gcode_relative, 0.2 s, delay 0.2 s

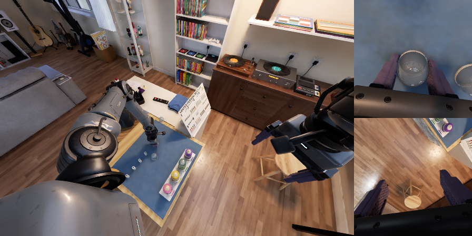R 461 47 1424, 0 0 -100, 0 100 0, 94. L 196 519 794, 0 0 -100, -32 -95 0, 52. Base. Camera 191 66 1735, 25 53 -81, 91 -42 0

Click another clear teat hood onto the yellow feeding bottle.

T2 G91 G1 X0.3 Y0.8 Z8.8 A0.0 B0.0 C0.0 S41.6
